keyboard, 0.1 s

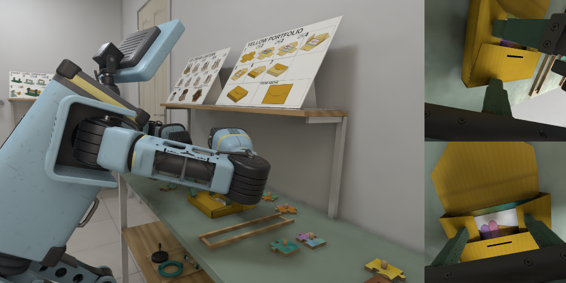R 36 324 858, 0 100 1, 52 1 -85, 94. L -57 313 854, 31 81 -50, 43 -59 -69, 0. Base. Camera 355, 0 15 99, 100 -3 0

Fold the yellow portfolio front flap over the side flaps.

R> r2
